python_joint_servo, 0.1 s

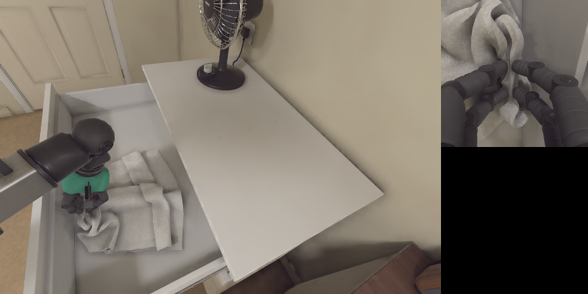R joints 60 66 67 12 -111 -148, 356 -431 64, 0 41 -91, 0 91 41, 3, tips 18 -14 147, 18 5 147, -18 3 148, -18 -15 146. Torso joints 649. Camera 13 -608 602, 55 -37 -75, -43 -89 12
arm.servo_j([1.047, 0.066, 0.067, 0.218, -1.933, -2.577])
arm.gripper.move(0.003)
arm.move_thumb(0.018, -0.014, 0.147)
arm.move_index(0.018, 0.005, 0.147)
arm.move_middle(-0.018, 0.003, 0.148)
arm.move_ring(-0.018, -0.015, 0.146)
torso.move(0.649)

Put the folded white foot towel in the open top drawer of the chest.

arm.servo_j([1.050, 0.068, 0.069, 0.227, -1.950, -2.576])
arm.gripper.move(0.000)
arm.move_thumb(0.018, -0.006, 0.143)
arm.move_index(0.018, -0.009, 0.139)
arm.move_middle(-0.018, -0.013, 0.140)
arm.move_ring(-0.018, 0.000, 0.141)
torso.move(0.622)
